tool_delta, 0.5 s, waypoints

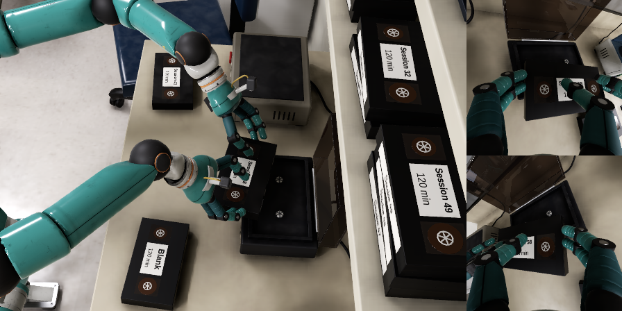R 62 939 642, 69 69 21, -20 46 -87, 55, tips 0 -36 145, 12 35 146, -12 37 147. L 93 944 778, 56 69 -45, -33 -31 -89, 55, tips 0 36 145, 12 -35 146, -12 -37 147. Camera 1081, 4 79 62, 100 -5 0

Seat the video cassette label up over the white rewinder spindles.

R565500566517488481484t500500500i500500500m500481497 L537498551516509482485t500500500i500500500m500520496
